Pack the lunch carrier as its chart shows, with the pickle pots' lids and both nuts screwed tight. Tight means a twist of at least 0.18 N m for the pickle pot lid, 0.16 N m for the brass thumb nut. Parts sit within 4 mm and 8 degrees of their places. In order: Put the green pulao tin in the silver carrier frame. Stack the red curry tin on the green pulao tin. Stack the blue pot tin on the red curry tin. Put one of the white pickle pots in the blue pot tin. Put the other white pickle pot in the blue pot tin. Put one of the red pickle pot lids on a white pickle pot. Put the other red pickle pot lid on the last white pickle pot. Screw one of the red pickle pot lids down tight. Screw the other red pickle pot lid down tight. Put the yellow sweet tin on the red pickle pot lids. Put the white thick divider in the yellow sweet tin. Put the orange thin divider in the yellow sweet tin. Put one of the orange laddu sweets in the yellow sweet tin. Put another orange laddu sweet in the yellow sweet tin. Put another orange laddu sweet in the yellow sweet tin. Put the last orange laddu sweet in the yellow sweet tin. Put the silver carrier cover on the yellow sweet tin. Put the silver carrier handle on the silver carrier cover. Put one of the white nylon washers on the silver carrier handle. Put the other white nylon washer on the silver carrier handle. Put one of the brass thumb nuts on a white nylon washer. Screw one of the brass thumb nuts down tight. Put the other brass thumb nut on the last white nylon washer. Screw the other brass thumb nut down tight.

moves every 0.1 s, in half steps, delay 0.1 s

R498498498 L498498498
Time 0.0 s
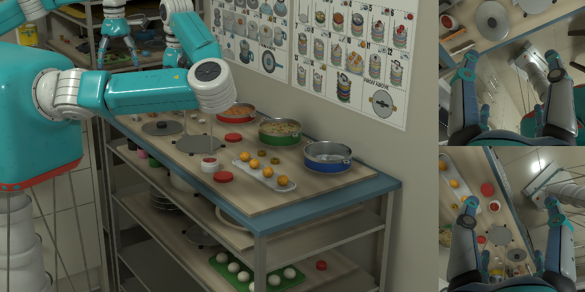C523 R473624635500600500419500558126t500427623i572500623m500572623r428500623e495600572 L424619697500600499581500441126t500573623i573500623m500427623r427500623e358580722

R498492498 L498492498
R498478498e497474494 L498478498e498482498
R498464498e495454491 L498462498e498466496
R498452498e496450496 L498450498e498458496
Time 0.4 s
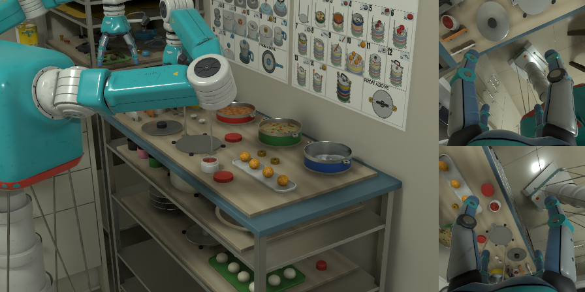C523 R473620634500600500419500558126t500427623i572500623m500572623r428500623e494595571 L424614697500600500581500441126t500573623i573500623m500427623r427500623e357576722

R500448500e496450498 L498450500e498456496
R500456500e498456498 L500456500e498460496
R500460498e498460496 L500460500e500464498
R498458498e498456496 L498458498e500460498
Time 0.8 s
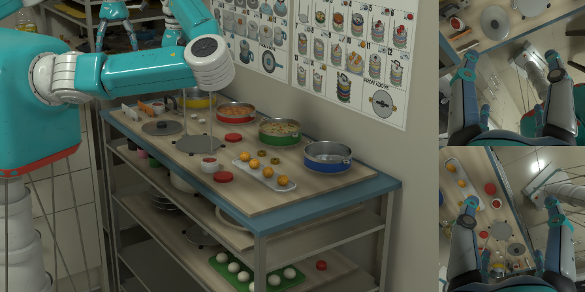C523 R473610634500600500419500558126t500427623i572500623m500572623r428500623e494585570 L424605697500600499581500441126t500573623i573500623m500427623r427500623e357567721

R498456498e498454498 L498456498e498458498
R498458500e498456498 L498458498e498460498
R500460500e498460498 L500460498e500462498
R500462500e498460496 L500462500e500462500
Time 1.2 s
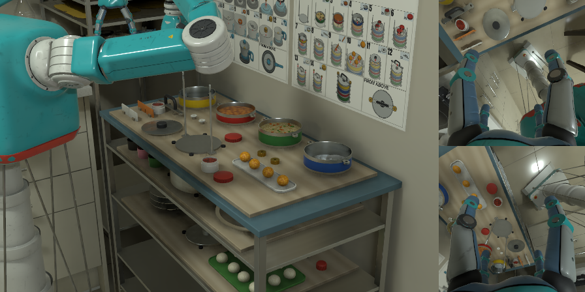C523 R473602634500600500419500558126t500427623i572500623m500572623r428500623e493575570 L424596697500600499581500441126t500573623i573500623m500427623r427500623e357558721

R498470498e499460494 L498470500e500466502
R498484498e499476494
hold
hold
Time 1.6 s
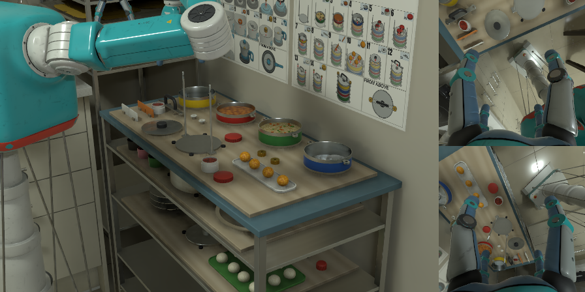C523 R473598634500600500419500558126t500427623i572500623m500572623r428500623e493569569 L424593697500600499581500441126t500573623i573500623m500427623r427500623e357553721

L500494498
hold
hold
B500500497
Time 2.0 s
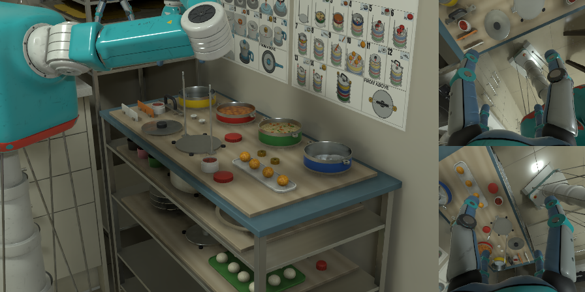C523 R473598634500600500419500558126t500427623i572500623m500572623r428500623e493569569 L424593697500600499581500441126t500573623i573500623m500427623r427500623e357553721

B500500491
B500500482
B500500474
B500499467
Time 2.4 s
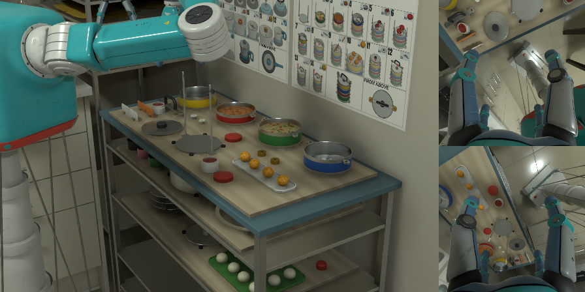C523 R473598630500600500421500562126t500427623i572500623m500572623r428500623e490569563 L427593694500600499578500438126t500573623i573500623m500427623r427500623e361553721

L500496498 B500497461
R500498498 L502498500 B500496455
B500495450
B500494445
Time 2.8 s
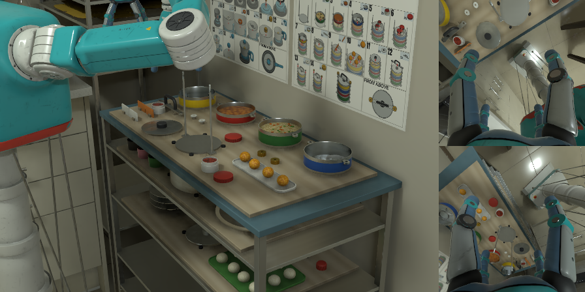C523 R472598615500600500430500572126t500427623i572500623m500572623r428500623e480569546 L436593685500600499569500428126t500573623i573500623m500427623r427500623e374553720

L498496498 B500492440
B500490437
B500488433
R500498498 L500498498 B500485430
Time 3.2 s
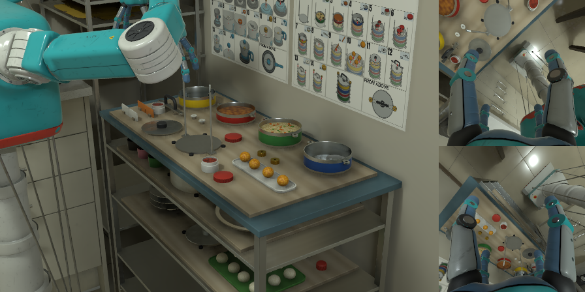C523 R468598593500600500446500584126t500427623i572500623m500572623r428500623e462569525 L446593669500600500553500415126t500573623i573500623m500427623r427500623e393553716

B499483429
B498480429
L500496500 B499478423
B500475419
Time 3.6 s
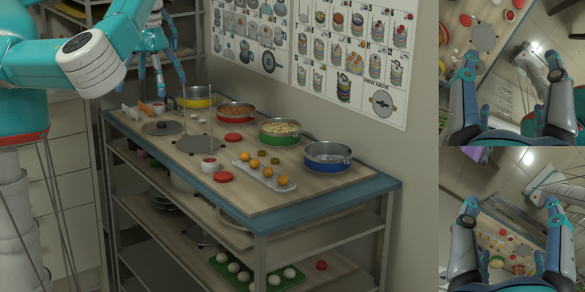C523 R457598570500600500467500594126t500427623i572500623m500572623r428500623e435569504 L454593649499600500532500405126t500573623i573500623m500427623r427500623e413553707

B501471424
B502469424
R498496500 L498496502 B503467420
B505464426
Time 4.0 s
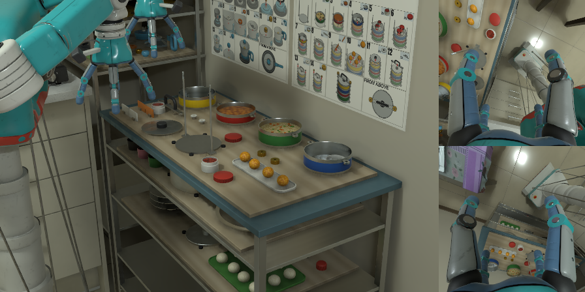C523 R440598548500600500492500600126t500427623i572500623m500572623r428500623e403569491 L457593626499600500507500400126t500573623i573500623m500427623r427500623e432553692

B506461431
B507459440
R502496502 B506457448
B505454453
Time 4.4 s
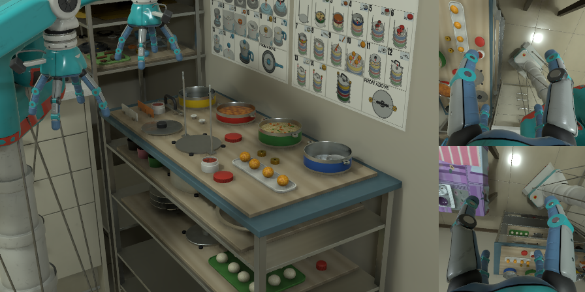C523 R421598532500600500516500599126t500427623i572500623m500572623r428500623e371569485 L456593603499600500483500402126t500573623i573500623m500427623r427500623e448553673

B505452459
B504450465
B503448470
B503447476
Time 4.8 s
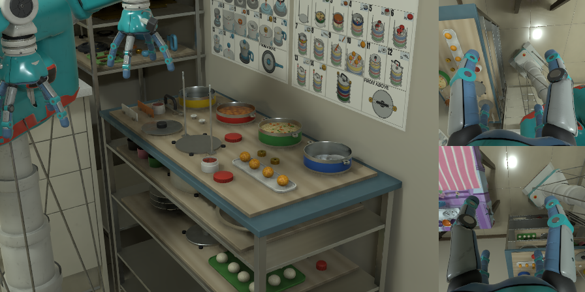C523 R407598523500600500533500594126t500427623i572500623m500572623r428500623e349569486 L453593587499600500466500406126t500573623i573500623m500427623r427500623e457553658

B503445482
B502444489
R502498500 L502498502 B501442496
L500496504 B500442499
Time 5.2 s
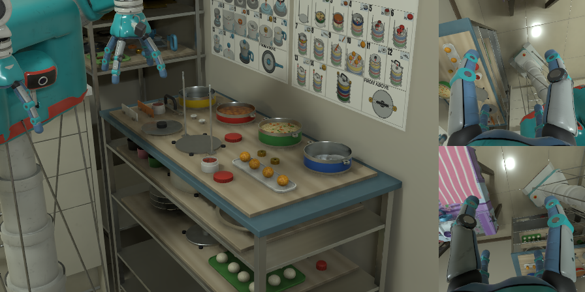C523 R401598519500600500540500592126t500427623i572500623m500572623r428500623e340569487 L452593580499600500459500409126t500573623i573500623m500427623r427500623e461553651

B499441499
B501441502
B509442513
R502498498 B522442543
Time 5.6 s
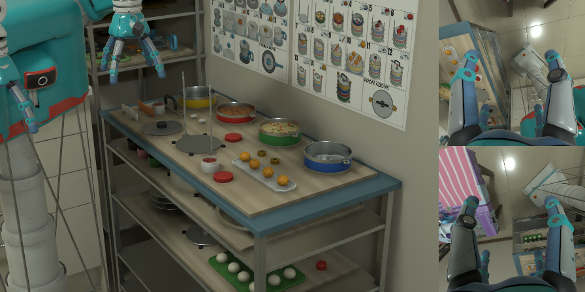C523 R399598518501600500542500591126t500427623i572500623m500572623r428500623e339569487 L451592578500600500457500410126t500573623i573500623m500427623r427500623e464553648

L510500501 B533444568
R514498501 B538445582
R502498502 B539447589
B535450582
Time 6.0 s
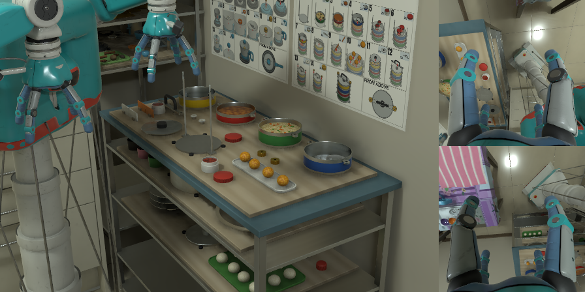C523 R431598518500600500528500596126t500427623i572500623m500572623r428500623e375570478 L474593584499600500471500404126t500573623i573500623m500427623r427500623e474553656

B528453570
B517454554
hold
hold
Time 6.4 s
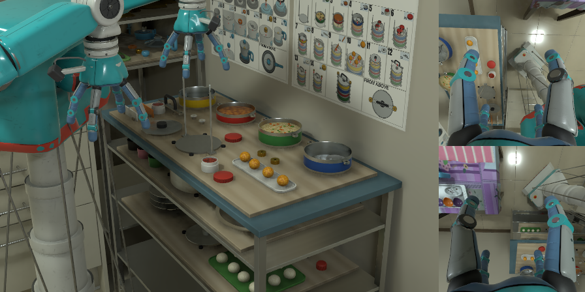C523 R451598522500600500515500599126t500427623i572500623m500572623r428500623e401569475 L484593594499600500484500401126t500573623i573500623m500427623r427500623e475553665

R494496503
L500500498
hold
hold
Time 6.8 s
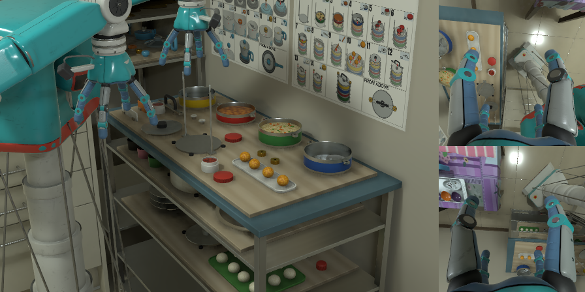C523 R450598522500600500516500599126t500427623i572500623m500572623r428500623e400569475 L484593593499600500483500401126t500573623i573500623m500427623r427500623e475553664

hold
hold
hold
hold
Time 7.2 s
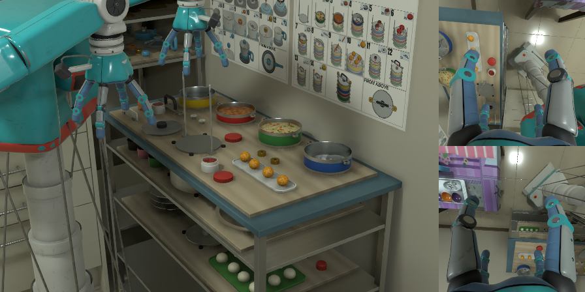C523 R449598522500600500516500599126t500427623i572500623m500572623r428500623e399569475 L484593593499600500483500401126t500573623i573500623m500427623r427500623e475553664

Lt500501500i501500500m500499500r499500500 B500500500
Lt500509496i509500496m500491496r491500496
Lt500520488i520500488m500480488r480500488
Lt500527480i528500480m500472480r472500480
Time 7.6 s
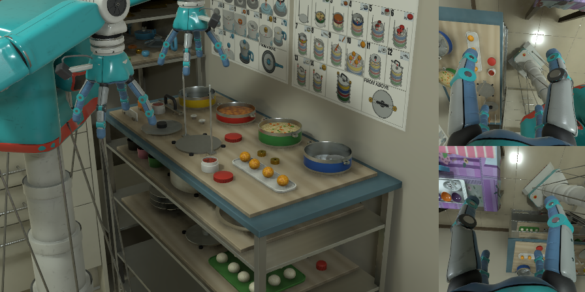C523 R449598522500600500516500599126t500427623i572500623m500572623r428500623e400569475 L483593594499600500483500401126t500581620i580500620m500420620r420500620e475553664

Lt500524480i525500479m500475479r475500479
Lt500515485
hold
R496496500 Lt500502497
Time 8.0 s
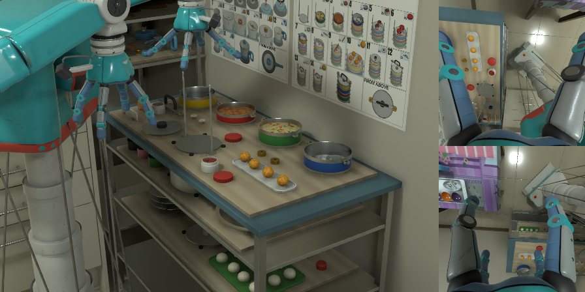C523 R450598522500600500516500599126t500427623i572500623m500572623r428500623e400569475 L483593594499600500483500401126t500604600i603500601m500397601r397500601e475553664

hold
L501500506500498500500t500496504i493500507m500507507r507500507
L512510521500490500500t500490508i488500510m500512510r512500510
L524522542500482500500t500491507i489500509m500511509r511500509
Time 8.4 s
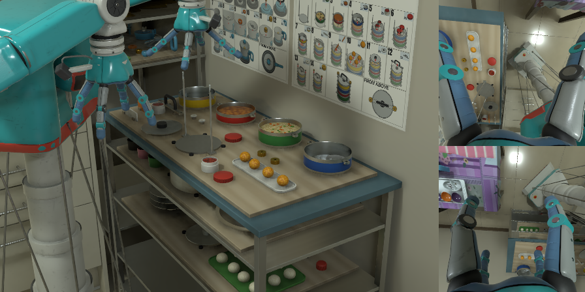C523 R449598522500600500516500599126t500427623i572500623m500572623r428500623e400569475 L485594595499600500486500401126t500598606i598500607m500402607r402500607e476554666

L536532564500474500500t500495502i495500503m500505503r505500503
L543540578500468500500i501500498m500499498r499500498
L545542581500466500500t500502496i503500496m500497496r497500496
L547544583500466500500t500494503i515500485m500485485r485500485
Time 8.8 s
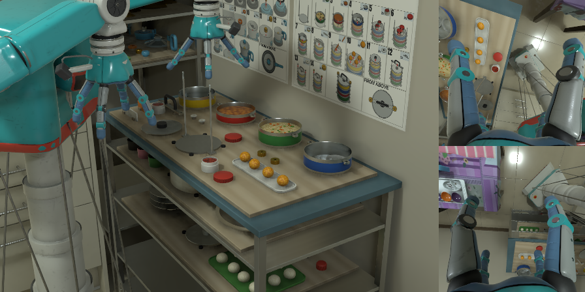C523 R449598522500600500516500599126t500427623i572500623m500572623r428500623e399569475 L494603611499600500509500400126t500593610i590500614m500410614r410500614e480559682

L547544583500466500500t500491507
L546544585500466500500t500496503i507500494m500493494r493500494
L549544583502466498500i506500493m500494493r494500493
L547544583502466500500t500496503i495500504m500505504r505500504
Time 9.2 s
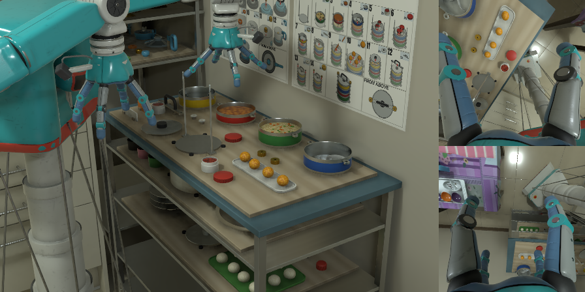C523 R449598522500600500516500599126t500427623i572500623m500572623r428500623e399569475 L505614629500600500535500406126t500587614i600500605m500400605r400500605e481565698

L547542583500466500500t500496503i492500506m500508506r508500506
L547542583500466498500i494500504m500506504r506500504
L546544585500464498500t500498501i498500500m500502500r502500500
L547544583500464500500t500499501i502500497m500498497r498500497
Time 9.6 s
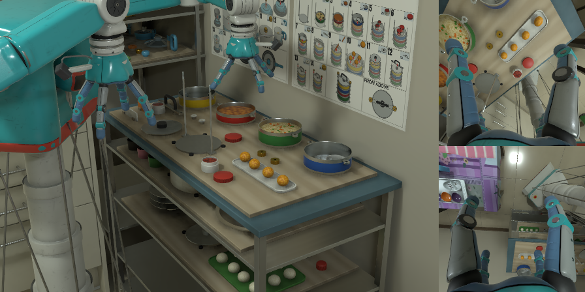C523 R449598522500600500516500599126t500427623i572500623m500572623r428500623e399569475 L516624647500600500558500419126t500583617i591500613m500409613r409500613e479570710

L547542583500466500500t500499501i503500497r497500497
L547544583500466500500i503500496m500497496r497500496
L547544583500466500500t500488505i501500500m500499500r499500500
L547544583502466498500t500499500i514500487m500486487r486500487
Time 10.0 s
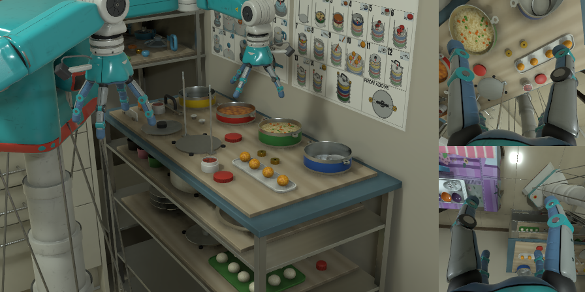C523 R449598522500600500516500599126t500427623i572500623m500572623r428500623e399569475 L527635666499600500578500437126t500580619i590500614m500410614r410500614e477576718

L547542581502466498500t500502499i505500495m500495495r495500495
L547542581500466498500t500506497i498500500m500502500r502500500
L545540579500468498500i495500503m500505503r505500503
L538536570500472500500i499500500m500501500r501500500
